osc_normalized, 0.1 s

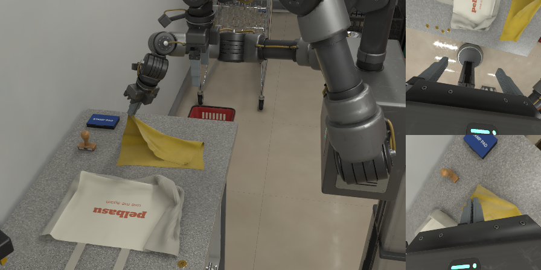R 759 -266 1063, 46 -5 -89, -50 -84 -21, 2. L 456 36 1398, 0 0 -100, 0 -100 0, 110. Camera 239 1149 1969, 16 -81 -56, -98 -18 -1

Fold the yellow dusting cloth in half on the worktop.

[-0.005, 0.000, -0.004, 0.000, 0.000, 0.000, 0.90, 0.001, 0.003, -0.031, 0.000, 0.000, 0.000, -1.00]
